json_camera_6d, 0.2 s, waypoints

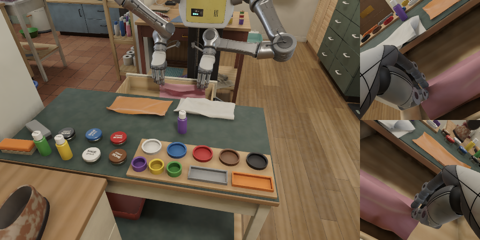R -93 -197 1181, 2 82 57, -18 56 -81, 0, tips 18 46 133, 25 59 135, 7 58 135, -11 54 132. L 104 -174 1154, -7 82 57, 17 -56 81, 0, tips 18 -45 133, 25 -61 135, 7 -60 135, -11 -55 132. Base. Camera 1376, 0 -78 -63
{"right": {"position": [-0.093, -0.197, 1.181], "rotation": [0.983, 0.089, -0.159, -0.182, 0.563, -0.807], "gripper": 0.000, "thumb": [0.018, 0.046, 0.133], "index": [0.025, 0.059, 0.135], "middle": [0.007, 0.058, 0.135], "ring": [-0.011, 0.054, 0.132]}, "left": {"position": [0.104, -0.174, 1.154], "rotation": [-0.983, -0.155, 0.096, 0.167, -0.556, 0.814], "gripper": 0.000, "thumb": [0.018, -0.045, 0.133], "index": [0.025, -0.061, 0.135], "middle": [0.007, -0.060, 0.135], "ring": [-0.011, -0.055, 0.132]}, "base": [0.000, 0.000, 0.000]}

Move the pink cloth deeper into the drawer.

{"right": {"position": [-0.093, -0.188, 1.178], "rotation": [0.982, 0.106, -0.155, -0.188, 0.516, -0.836], "gripper": 0.000, "thumb": [0.018, 0.055, 0.130], "index": [0.024, 0.053, 0.133], "middle": [0.007, 0.056, 0.134], "ring": [-0.011, 0.054, 0.132]}, "left": {"position": [0.104, -0.164, 1.151], "rotation": [-0.982, -0.163, 0.093, 0.165, -0.512, 0.843], "gripper": 0.000, "thumb": [0.018, -0.053, 0.130], "index": [0.024, -0.056, 0.133], "middle": [0.006, -0.057, 0.134], "ring": [-0.011, -0.055, 0.132]}, "base": [0.000, 0.000, 0.000]}
